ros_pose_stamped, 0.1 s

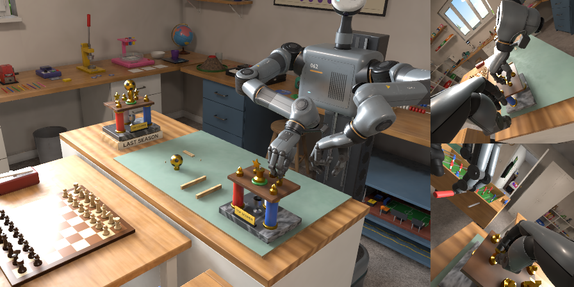R 589 154 199, 12 0 -99, 99 5 12, 2, tips 17 40 122, 25 59 124, 6 57 124, -14 43 57. L 581 312 272, 0 0 -100, -25 97 0, 22, tips 17 -28 123, 25 -66 125, 6 -66 124, -13 -40 67. Base. Camera 1521 832 799, -63 -66 -40, -73 68 2
right_pose: {position: {x: 0.5887, y: 0.1543, z: 0.1995}, orientation: {x: 0.688, y: 0.723, z: 0.042, w: 0.043}}
right_gripper: {position: 0.0018}
right_thumb: {thumb_x: 0.0173, thumb_y: 0.0396, thumb_z: 0.1224}
right_index: {index_x: 0.0246, index_y: 0.0587, index_z: 0.1242}
right_middle: {middle_x: 0.0056, middle_y: 0.0571, middle_z: 0.1237}
right_ring: {ring_x: -0.0136, ring_y: 0.0430, ring_z: 0.0567}
left_pose: {position: {x: 0.5807, y: 0.3124, z: 0.2719}, orientation: {x: -0.127, y: 0.992, z: 0.000, w: 0.001}}
left_gripper: {position: 0.0218}
left_thumb: {thumb_x: 0.0168, thumb_y: -0.0279, thumb_z: 0.1234}
left_index: {index_x: 0.0253, index_y: -0.0664, index_z: 0.1246}
left_middle: {middle_x: 0.0056, middle_y: -0.0659, middle_z: 0.1241}
left_ring: {ring_x: -0.0131, ring_y: -0.0403, ring_z: 0.0666}
base: {forward: 0.0000, left: 0.0000, turn_left: 0.000}

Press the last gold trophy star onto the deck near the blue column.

right_pose: {position: {x: 0.5879, y: 0.1542, z: 0.2033}, orientation: {x: 0.688, y: 0.723, z: 0.042, w: 0.043}}
right_gripper: {position: 0.0034}
right_thumb: {thumb_x: 0.0171, thumb_y: 0.0395, thumb_z: 0.1221}
right_index: {index_x: 0.0246, index_y: 0.0607, index_z: 0.1242}
right_middle: {middle_x: 0.0056, middle_y: 0.0591, middle_z: 0.1237}
right_ring: {ring_x: -0.0135, ring_y: 0.0431, ring_z: 0.0567}
left_pose: {position: {x: 0.5805, y: 0.3120, z: 0.2716}, orientation: {x: -0.127, y: 0.992, z: 0.000, w: 0.001}}
left_gripper: {position: 0.0221}
left_thumb: {thumb_x: 0.0169, thumb_y: -0.0276, thumb_z: 0.1234}
left_index: {index_x: 0.0252, index_y: -0.0665, index_z: 0.1246}
left_middle: {middle_x: 0.0056, middle_y: -0.0654, middle_z: 0.1241}
left_ring: {ring_x: -0.0133, ring_y: -0.0403, ring_z: 0.0667}
